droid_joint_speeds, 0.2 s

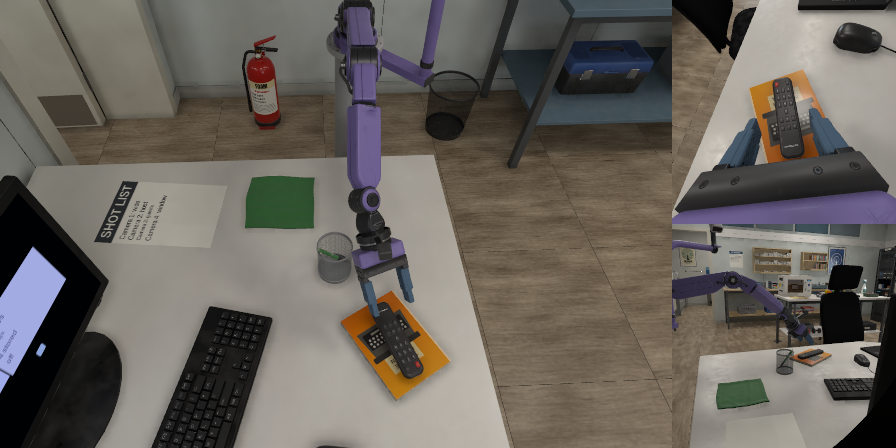R joints -40 -3 75 54 56 18 108, 542 570 109, 29 62 -73, 91 -42 0, 68. Camera 940 774 924, -46 -41 -79, -67 74 1

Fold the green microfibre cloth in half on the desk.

[0.03, 0.01, -0.77, 0.90, -0.04, -0.06, 0.03, 0.28]
